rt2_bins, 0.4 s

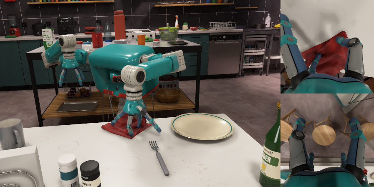R 447 8 102, 0 0 -100, 0 100 0, 126, tips 0 -73 123, 72 0 123, 0 72 123, -72 0 123. L 554 534 13, 1 0 -100, 96 30 0, 57, tips 0 36 123, 96 0 108, 0 -34 122, -96 0 109. Camera 1182 1079 426, -74 -60 -31, -62 78 -3

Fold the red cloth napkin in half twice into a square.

0 128 128 128 128 128 128 0 128 128 128 128 128 128 128 128 128 128 128 128 123 133 129 128 128 186 212 128 117 126 123 128 132 128 142 124 133 128 132
